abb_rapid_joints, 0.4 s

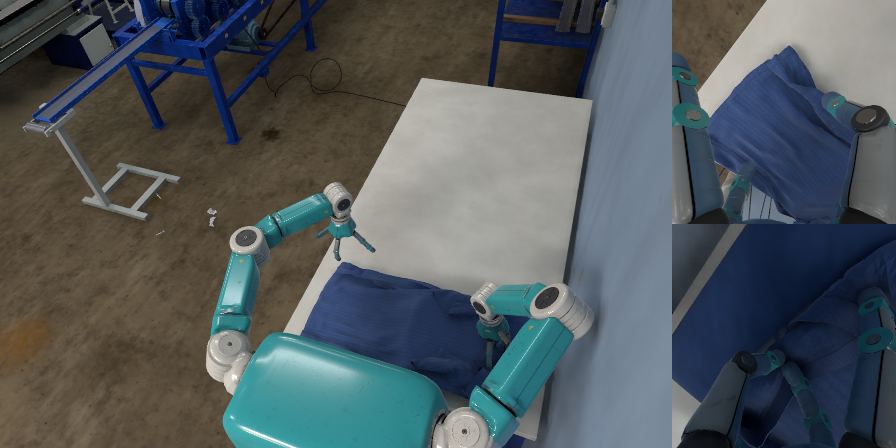R joints 104 48 -129 100 -80 52 154, 455 -288 73, 0 -21 -98, 3 98 -21, 2, tips 0 -8 123, 84 0 117, 0 7 122, -90 0 114. L joints 84 41 -71 64 -90 91 39, 581 218 198, 0 0 -100, 100 -2 0, 92, tips 0 53 124, 95 0 109, 0 -52 123, -95 0 109. Torso joints 467. Base. Camera -335 -261 1425, 59 32 -74, 37 -92 -11
T_ROB_R: MoveAbsJ [104.0,47.5,-129.3,99.9,-80.0,51.8,153.7], vmax, fine, tool0;
T_ROB_R: g_MoveTo 1.8;
T_ROB_R: Set_thumb [0.0,-8.1,122.9];
T_ROB_R: Set_index [84.1,0.0,117.2];
T_ROB_R: Set_middle [0.0,7.1,121.8];
T_ROB_R: Set_ring [-89.7,0.0,114.0];
T_ROB_L: MoveAbsJ [84.2,40.8,-70.7,64.0,-89.6,91.3,38.6], vmax, fine, tool0;
T_ROB_L: g_MoveTo 92.0;
T_ROB_L: Set_thumb [0.0,53.3,123.6];
T_ROB_L: Set_index [95.3,0.0,109.5];
T_ROB_L: Set_middle [0.0,-52.2,123.5];
T_ROB_L: Set_ring [-95.3,0.0,109.4];
Set_torso [467.0];
Set_base [0.0,0.0,0.0];

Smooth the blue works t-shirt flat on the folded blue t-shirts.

T_ROB_R: MoveAbsJ [101.4,51.3,-127.0,100.2,-83.3,54.5,152.3], vmax, fine, tool0;
T_ROB_R: g_MoveTo 3.7;
T_ROB_R: Set_index [84.2,0.0,116.9];
T_ROB_R: Set_middle [0.0,8.4,122.9];
T_ROB_R: Set_ring [-92.5,0.0,111.6];
T_ROB_L: MoveAbsJ [84.1,40.9,-70.7,64.1,-89.6,91.2,38.7], vmax, fine, tool0;
T_ROB_L: g_MoveTo 91.9;
T_ROB_L: Set_thumb [0.0,53.4,123.6];
T_ROB_L: Set_index [97.1,0.0,108.3];
T_ROB_L: Set_middle [0.0,-51.9,123.4];
T_ROB_L: Set_ring [-96.9,0.0,107.9];
